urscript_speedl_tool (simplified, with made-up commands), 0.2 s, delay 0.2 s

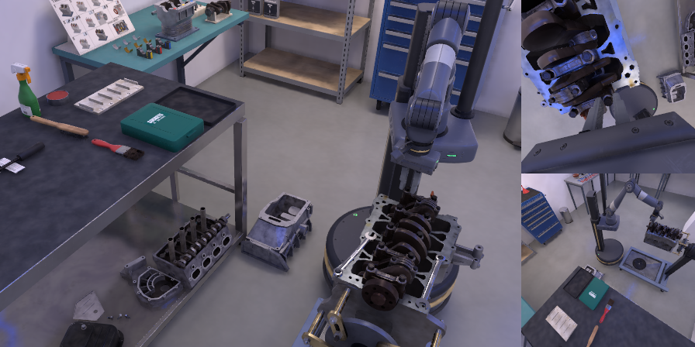R 413 844 1091, 0 100 0, -83 0 56, 20. Base. Camera 1864, 1 60 80, 100 -2 0

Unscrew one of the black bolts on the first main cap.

speedl(in_tool([0.000, -0.002, 0.002, 0.00, 0.00, 1.39]), a=5)
rq_move(191)
set_base([0.000, 0.000, 0.00])
